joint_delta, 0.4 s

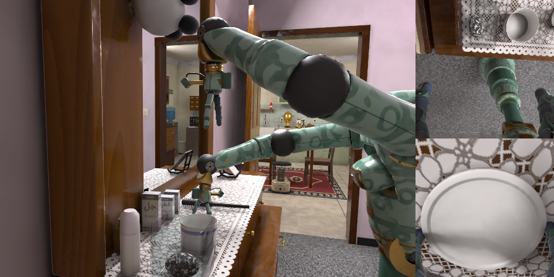R joints 81 12 -101 43 -86 68 76, 525 -79 8, 7 8 -99, -71 71 0, 83, tips 0 -55 93, 0 54 94. L joints 113 40 -81 78 -77 115 -48, 420 191 324, 0 0 -100, 0 -100 0, 83, tips 0 50 96, 0 -49 97. Torso joints 531. Camera 267 764 352, 27 -96 -10, -96 -28 1

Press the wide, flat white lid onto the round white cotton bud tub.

R499499500498500500499500t500513505i500480506 L500500500499500500500500
